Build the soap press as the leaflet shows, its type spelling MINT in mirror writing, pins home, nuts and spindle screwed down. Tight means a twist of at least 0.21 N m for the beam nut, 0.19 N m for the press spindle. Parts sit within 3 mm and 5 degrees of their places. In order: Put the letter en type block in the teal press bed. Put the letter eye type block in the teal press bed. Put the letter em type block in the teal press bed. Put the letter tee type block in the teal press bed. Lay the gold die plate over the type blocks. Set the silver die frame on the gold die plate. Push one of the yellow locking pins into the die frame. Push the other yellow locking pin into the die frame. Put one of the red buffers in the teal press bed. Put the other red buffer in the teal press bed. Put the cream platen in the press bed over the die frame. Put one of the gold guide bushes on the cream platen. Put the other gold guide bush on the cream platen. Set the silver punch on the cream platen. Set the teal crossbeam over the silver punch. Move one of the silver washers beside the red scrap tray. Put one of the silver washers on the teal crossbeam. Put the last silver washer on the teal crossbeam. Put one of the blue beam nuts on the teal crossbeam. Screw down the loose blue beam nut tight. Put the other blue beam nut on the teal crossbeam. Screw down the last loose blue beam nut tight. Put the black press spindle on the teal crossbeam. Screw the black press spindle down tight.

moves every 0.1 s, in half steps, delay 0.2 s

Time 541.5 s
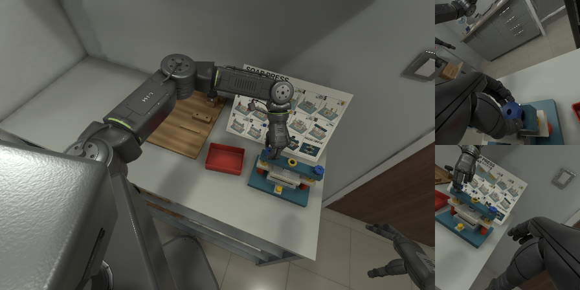C557 R593625261479596519532488594081t513490603i518589604m503590605r489590602l476588586e559610171 L550644338500600500492500600025t514480604i520443605m505442605r491464547l482465543e477590364

L500502500500432500500t500501500i500498500m500498500e454472522
L497500500500388500500t499501500i500498500m500497500
L494498500500362500500t499502500i500497500m500496500
L494496500499356499500t498508500i500492500m500493500r500500502l500502502e413442525
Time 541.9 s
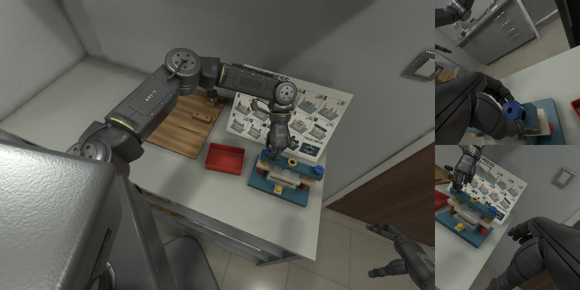C557 R594626261479596519532488594081t513490603i518589604m503590605r489590602l476588586e559610171 L551645339500600500485500599030t516482605i520440605m505440605r491464547l482465543e480585362

L496494498499358496500t498507500i500493500m500495500r500502505l500501504
L499494496499370496500i500496500r500501503
L497494494497388494500t499501500r500501505l500500502e507376458
L496494496496406496500r500501504l500500501e517402459
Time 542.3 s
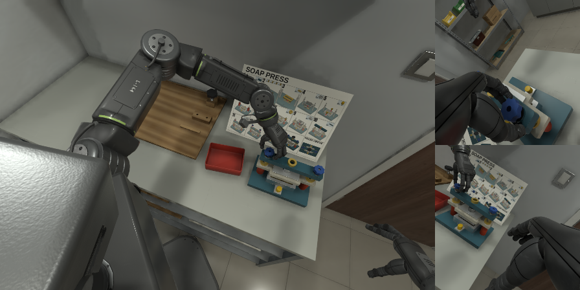C557 R593625261479596519532488594081t513490603i518589604m503590605r489590602l476588586e559610171 L551645339498600502421498561043t514489605i520432605m505433605r492465550l482467545e467577367

L493494496497418497500l500500501e510448476
L493496496499412499500e500508503
L497498497500392497500r500500501l501500501e504560521
L503496503502368496500l501500501e524576519
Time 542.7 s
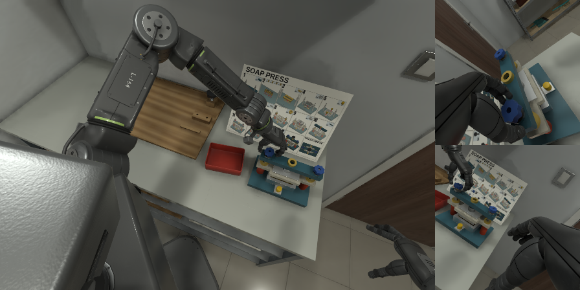C557 R593625261479596519532488594081t513490603i518589604m503590605r489590602l476588586e559610171 L550645338499600500401499514044t513489605i520432605m505433605r492466554l481467547e467561362

L506492506503354494500l500500501
L504492504503348494500l500500501e591518465
L501496499504348496500l500500501e615474432
L497498497504348499500e628440400
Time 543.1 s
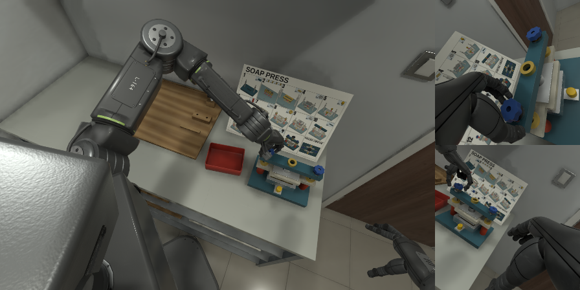C557 R593625261479596519532488594081t513490603i518589604m503590605r489590602l476588586e559610171 L550645339498600499414498449044t513489605i520432605m505433605r492466555l482467548e469570364

L496498498504346502500l500500501e629426374
L497494500506368500500t500495500i500505500m500505500e608432375
L497492500t500489500i500511500m500510500e572450404
L497492500504480499500t500488500i500512500m500512500l501501501e528464448
